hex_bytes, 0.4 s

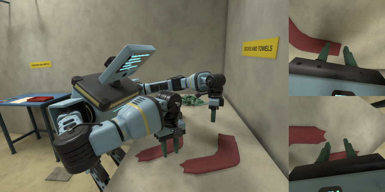R 68 374 481, -1 100 0, -92 -1 -38, 40. L 346 370 726, -1 100 1, 46 0 89, 40. Base. Camera 1326, -3 28 96, 100 9 0

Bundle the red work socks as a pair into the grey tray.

7F85939AE814809AAFA394F890B9A68078007C9A24800800800
